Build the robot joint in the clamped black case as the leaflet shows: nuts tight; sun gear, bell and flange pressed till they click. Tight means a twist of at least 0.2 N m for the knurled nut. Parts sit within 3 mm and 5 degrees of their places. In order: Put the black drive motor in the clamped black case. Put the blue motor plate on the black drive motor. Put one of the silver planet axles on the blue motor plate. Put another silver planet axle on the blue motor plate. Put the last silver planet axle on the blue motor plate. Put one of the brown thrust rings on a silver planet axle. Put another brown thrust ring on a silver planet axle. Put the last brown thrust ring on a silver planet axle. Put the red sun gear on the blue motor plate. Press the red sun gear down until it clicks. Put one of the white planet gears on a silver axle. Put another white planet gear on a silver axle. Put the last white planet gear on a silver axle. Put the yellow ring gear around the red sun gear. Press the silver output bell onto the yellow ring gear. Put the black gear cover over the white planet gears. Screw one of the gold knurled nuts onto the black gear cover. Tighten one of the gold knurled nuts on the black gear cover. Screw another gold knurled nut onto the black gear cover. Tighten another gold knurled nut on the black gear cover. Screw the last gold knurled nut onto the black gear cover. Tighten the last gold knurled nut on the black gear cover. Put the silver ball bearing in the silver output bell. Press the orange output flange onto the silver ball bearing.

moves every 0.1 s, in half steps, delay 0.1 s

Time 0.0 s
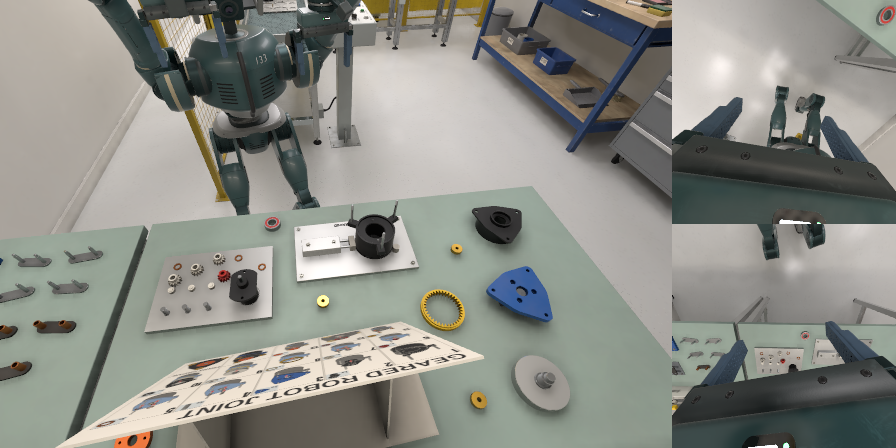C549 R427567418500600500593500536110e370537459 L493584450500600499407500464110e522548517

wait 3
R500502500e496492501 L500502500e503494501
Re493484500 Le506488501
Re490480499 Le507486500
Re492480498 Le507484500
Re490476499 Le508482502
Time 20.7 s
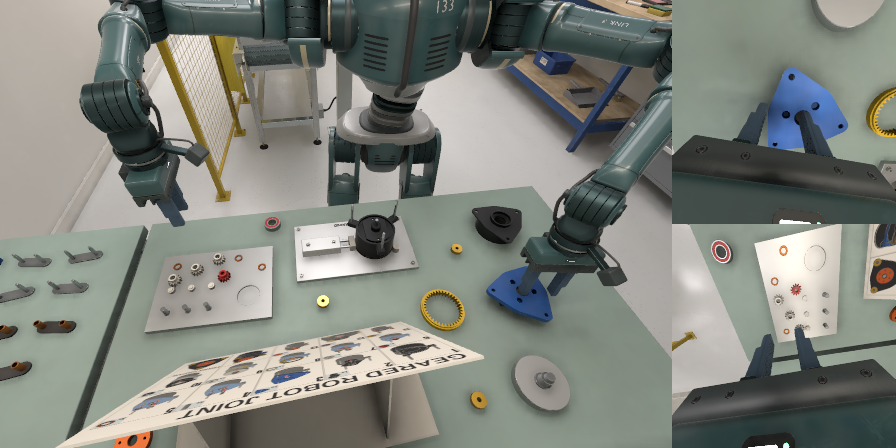C549 R427608346500600500517500401030e408545419 L601643324499599483400500505046e646552381

L501504504514500500500e493516493
L501504502528500498500
L499504498526500499500
L497504499514500500500
L497502499507500500500
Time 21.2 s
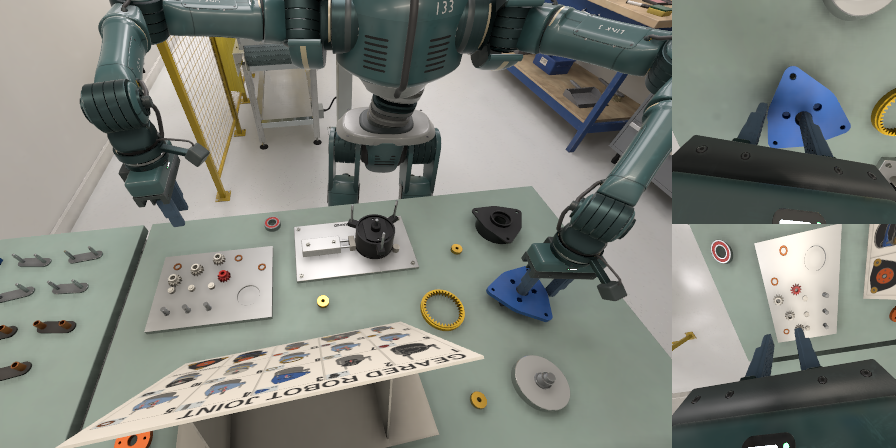C549 R427608346500600500517500401030e408545419 L601644324500600497400500505046e643554378

hold
hold
hold
L502500499498500501486
hold
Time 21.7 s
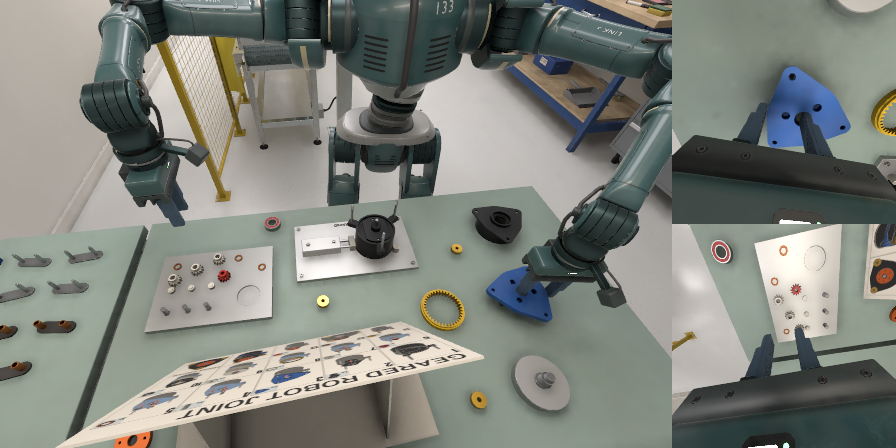C549 R427608346500600500517500401030e408545419 L600644324500600500400500505046e642555377

L502500499499498498500
hold
L500502500500500500500
L500498500500502500500
L498484501
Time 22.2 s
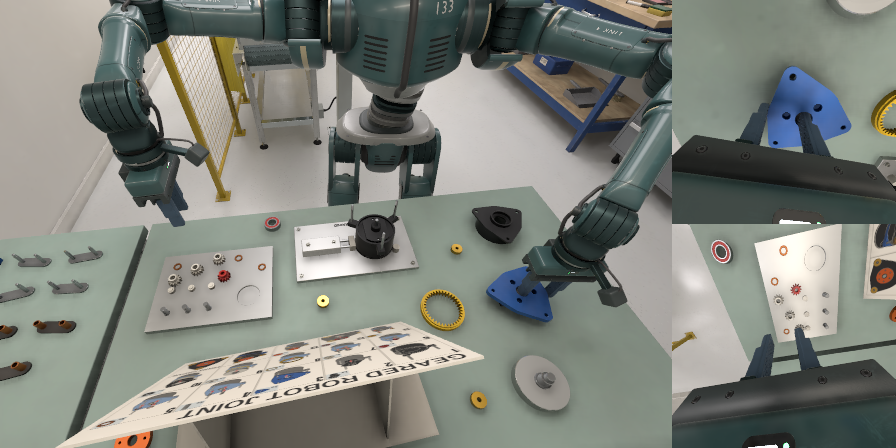C549 R427608346500600500517500401030e408545419 L601644324500600500400500505043e642555377

L491466504500502500500
L464452515500504500500
L437446528500508500500
L418444536500512500500
L413446539501512502500
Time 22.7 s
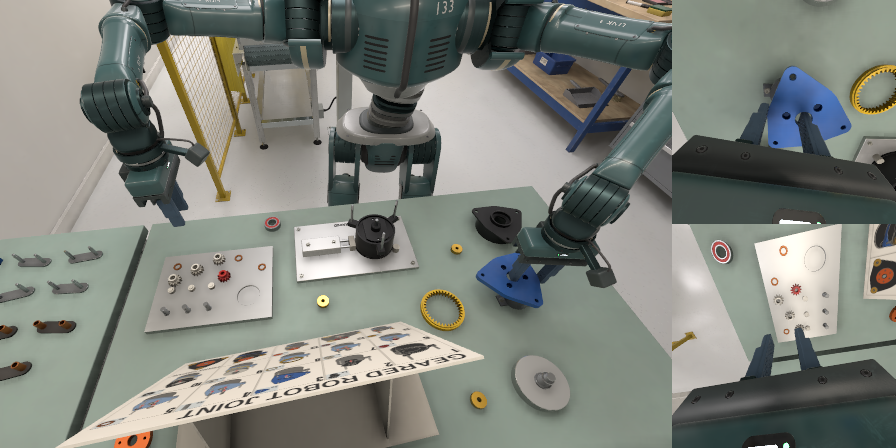C549 R427608346500600500517500401030e408545419 L591634328501600500400501509042e641550377

L411446540501512502500
L410446541500512500500
L410450541500512500500
L409456540501512502500e452470479
L405466542501514502500
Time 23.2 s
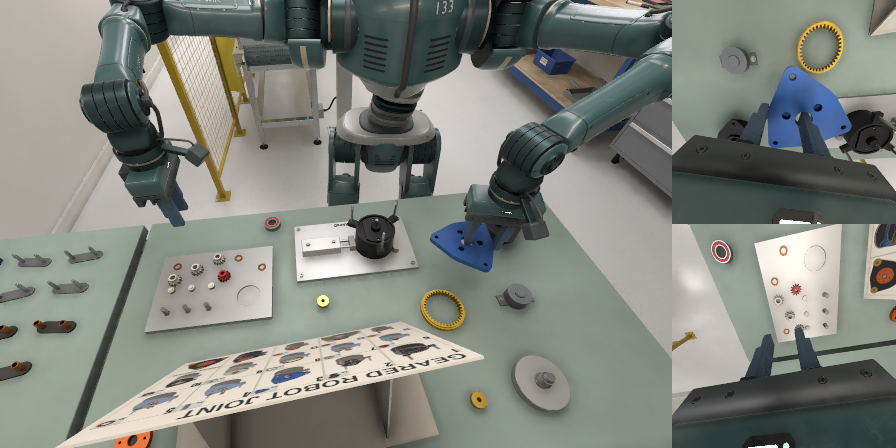C549 R427608346500600500517500401030e408545419 L567620340501600500402501521042e633543372

L402480544501514502500
L400492548500514500500
L400496545500514500500
L399496546501514502500e414496480
L404498543499512503500e416496486
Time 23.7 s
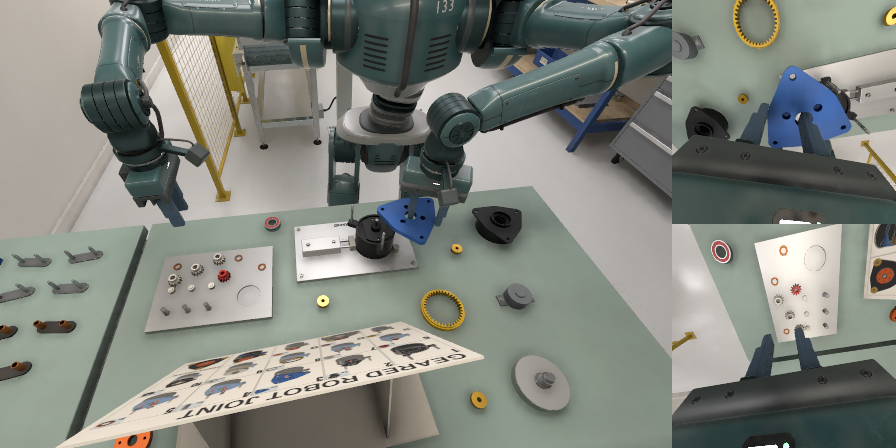C549 R427608346500600500517500401030e408545419 L540616352501600500406501533042e613540365

L429510531498508501500
L459520518501506502500
L483514507
hold
hold
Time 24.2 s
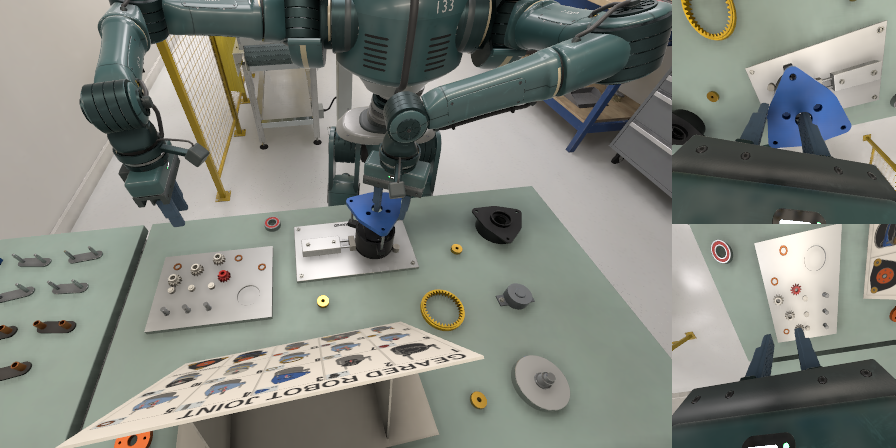C549 R427608346500600500517500401030e408545419 L527619358500600500408500539042e598541363

hold
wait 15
L501502502
L502504503
L504508502
L503510501
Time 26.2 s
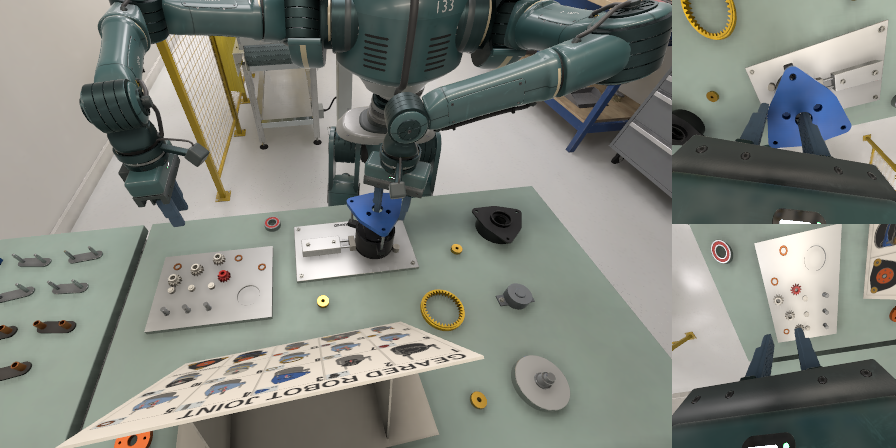C549 R427608346500600500517500401030e408545419 L527619358500600500408500539042e599541363

L500512500
L498512501
L497510502
L495510503500500500500
L494506502
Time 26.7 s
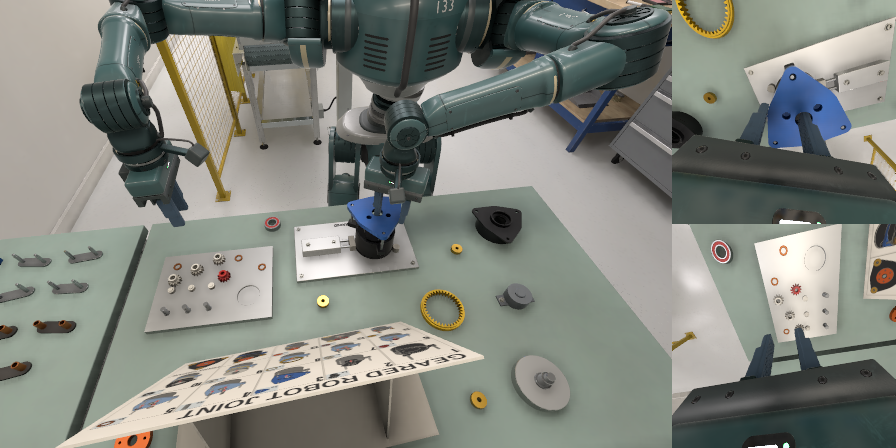C549 R427608346500600500517500401030e408545419 L528623359500600500408500539042e598543363

L492504503
hold
hold
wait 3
L492500503
L492510503
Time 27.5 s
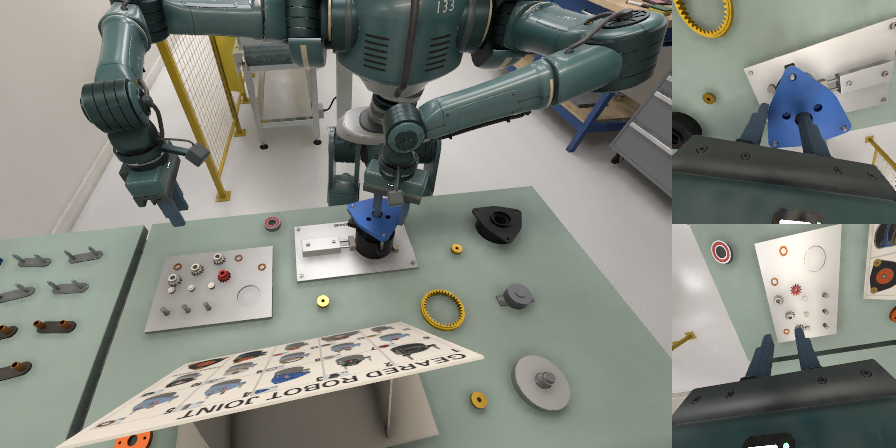C549 R427608346500600500517500401030e408545419 L528624359501600500408501539042e598544363

L492518503
L492514503
L492506503499500503510
L492500503502500506500
L492498503503500508500
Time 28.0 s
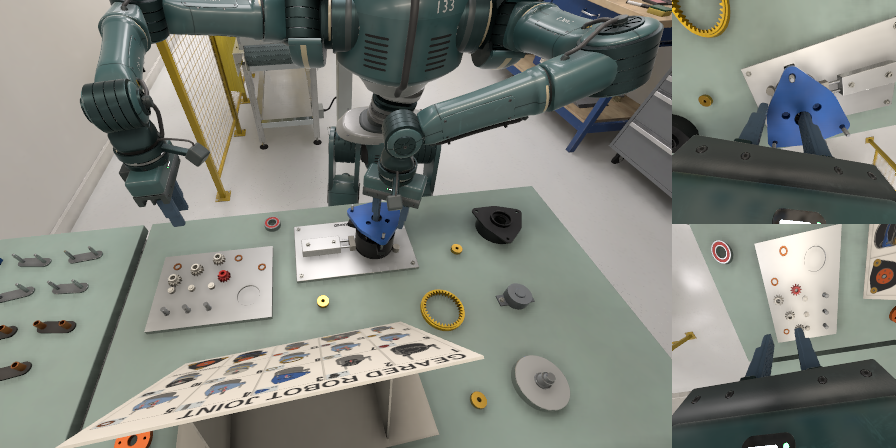C549 R427608346500600500517500401030e408545419 L527627359501600500408501539047e597545362

L491496504506500513500
L491496504506502516500
L491496504507502517491
L491494504507500517500
L493494504507500517500
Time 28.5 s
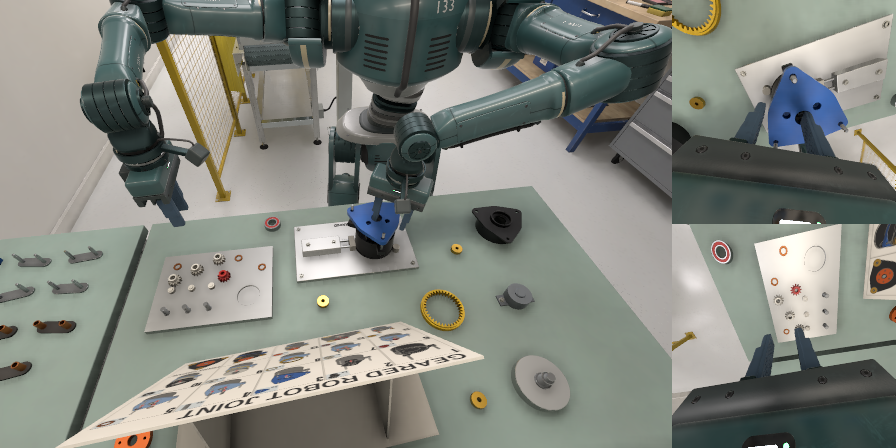C549 R427608346500600500517500401030e408545419 L527626359490599505409489539046e603547362

L492494503508500519500
L493494504508500519500
L493496504507500517500
L493496504503500512500
hold
